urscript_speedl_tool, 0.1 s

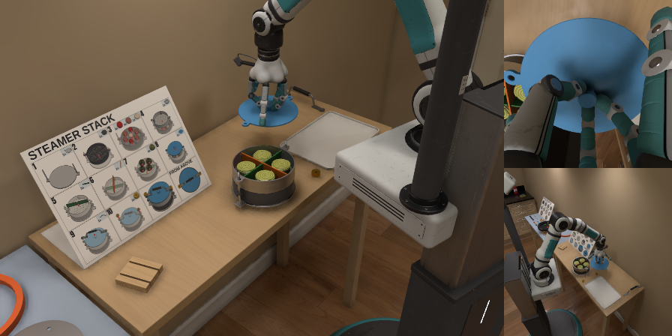R 36 719 1313, 0 100 1, 99 0 12, 17, tips 0 -17 146, 100 -32 140, 10 13 146, -9 13 147, -100 -32 140. Base. Camera 1763, -1 58 81, 100 2 0

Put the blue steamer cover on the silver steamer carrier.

speedl(in_tool([-0.226, -0.055, 0.004, 0.00, -0.02, -0.03]), a=5)
rq_move(251)
set_thumb([0.000, 0.000, 0.000])
set_index([0.000, 0.000, 0.000])
set_middle([0.000, 0.000, 0.000])
set_ring([0.000, 0.000, 0.000])
set_little([0.000, 0.000, 0.000])
set_base([0.000, 0.000, 0.00])
